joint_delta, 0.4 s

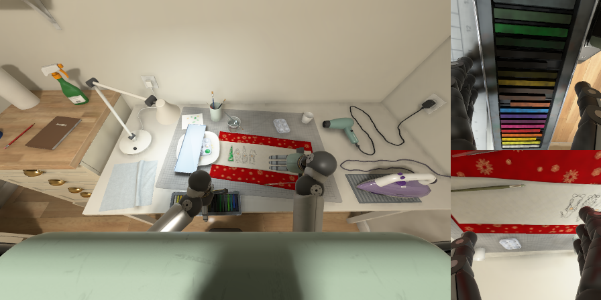R joints -13 -6 6 135 19 -92 -117, 453 -278 891, 50 1 -87, -1 100 1, 126, tips 0 -73 145, 23 72 147, 0 72 147, -23 72 147. L joints -7 16 -43 121 25 -107 22, 312 86 772, -2 1 -100, -100 -2 2, 126, tips 0 73 145, 23 -72 147, 0 -72 147, -23 -72 147. Torso joints 767. Base. Head 0 56. Camera 123 0 1482, 56 0 -83, 0 -100 0

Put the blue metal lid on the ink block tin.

Rt500500500i500500500m500501500r500501500 L505503497512498486507500t500500500i500500500m500500499r500501500 B500500500
